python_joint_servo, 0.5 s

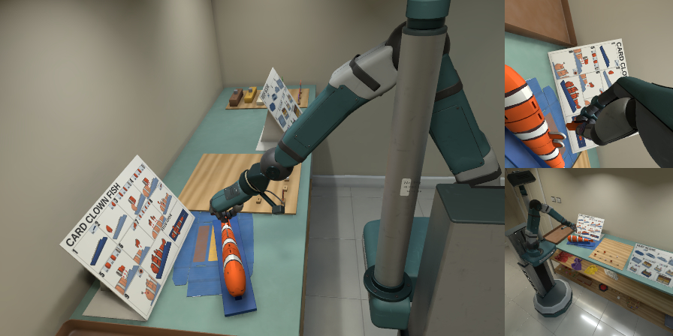R joints -82 19 121 -9 -39, 143 548 1033, 42 23 -88, -38 92 7, 0, tips 15 39 124, 24 52 126, 7 52 126. Torso joints 673. Base. Camera -582 298 1637, 83 19 -52, 17 -98 -9
arm.servo_j([-1.434, 0.339, 2.109, -0.154, -0.681])
arm.gripper.move(0.000)
arm.move_thumb(0.015, 0.039, 0.124)
arm.move_index(0.024, 0.052, 0.126)
arm.move_middle(0.007, 0.052, 0.126)
torso.move(0.673)
base.move(0.000, 0.000, 0.000)

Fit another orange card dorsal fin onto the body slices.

arm.servo_j([-1.435, 0.340, 2.107, -0.153, -0.680])
arm.move_thumb(0.016, 0.051, 0.120)
arm.move_index(0.022, 0.045, 0.123)
arm.move_middle(0.006, 0.047, 0.123)
base.move(-0.012, 0.000, 0.000)
